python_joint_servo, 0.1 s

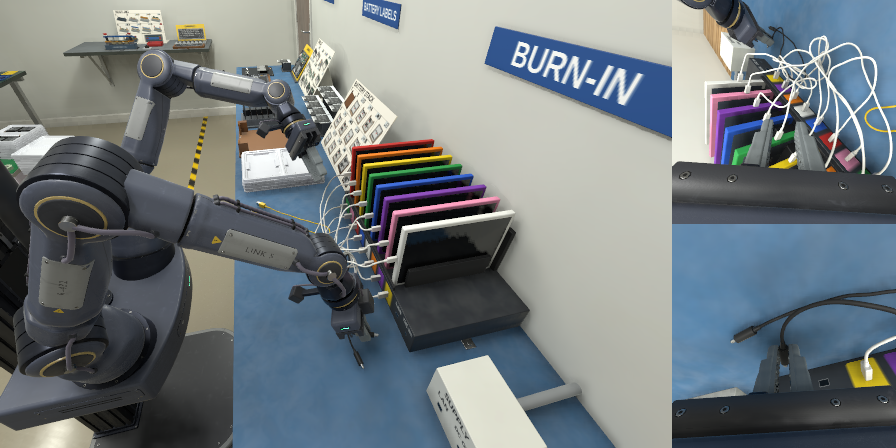R joints -18 33 -26 92 -19 36 26, 580 -267 35, 36 -11 -93, 30 95 0, 10. L joints 23 28 42 84 7 50 27, 560 73 213, 30 -73 -62, -24 57 -79, 24. Torso joints 399. Base. Camera 432 -585 607, 20 74 -64, 97 -24 1
right.servo_j([-0.319, 0.584, -0.453, 1.599, -0.326, 0.625, 0.450])
right.gripper.move(0.010)
left.servo_j([0.400, 0.493, 0.734, 1.460, 0.122, 0.873, 0.476])
left.gripper.move(0.024)
torso.move(0.399)
base.move(0.000, 0.000, 0.000)

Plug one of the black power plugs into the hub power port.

right.servo_j([-0.193, 0.578, -0.347, 1.535, -0.293, 0.649, 0.232])
right.gripper.move(0.006)
